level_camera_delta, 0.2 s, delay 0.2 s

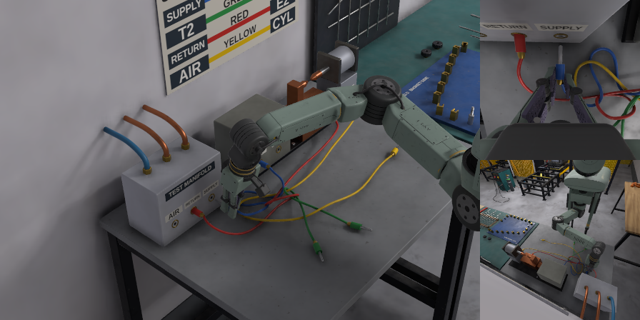R -63 1188 1392, -20 96 17, 66 0 75, 14. Base. Camera 2048, -2 60 80, 100 4 0

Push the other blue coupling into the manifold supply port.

R489498510500500501486 B500500500
